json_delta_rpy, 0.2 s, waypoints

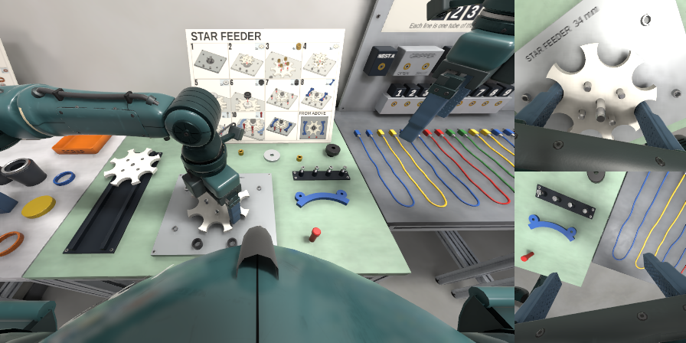R 372 -284 207, 2 1 -100, 57 -82 0, 110. L 320 84 34, 0 0 -100, -70 -71 0, 95. Base. Head 0 49. Camera 107 0 377, 66 0 -75, 0 -100 0

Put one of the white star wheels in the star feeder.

{"left": {"position": {"x": 0.0, "y": 0.0, "z": -5.0}, "grip": 0.78}, "head": {"pan": -0.1, "tilt": -0.1}}
